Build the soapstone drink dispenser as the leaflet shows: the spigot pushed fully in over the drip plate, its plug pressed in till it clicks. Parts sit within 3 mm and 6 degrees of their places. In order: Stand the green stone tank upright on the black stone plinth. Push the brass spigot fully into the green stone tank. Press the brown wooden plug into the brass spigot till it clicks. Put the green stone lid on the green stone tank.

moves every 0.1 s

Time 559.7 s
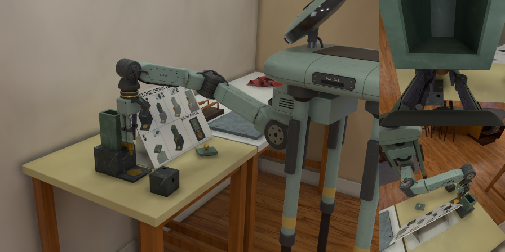C520 R450644611498600501552500586023e523608659

hold
R500499500
R499501500
R499502500
R499503501
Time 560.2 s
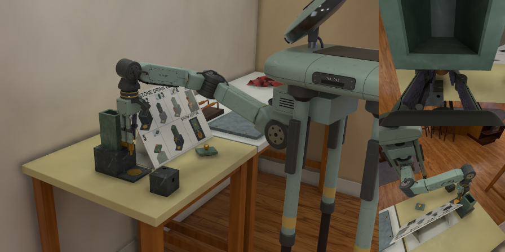C520 R450644611497600501552500585023e523608659

R499504501
R499503501
R499502500
R500501500
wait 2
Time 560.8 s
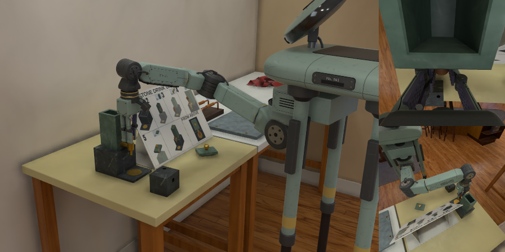C520 R450644611497600501552500585023e523608659

R500501500500500500521
hold
hold
hold
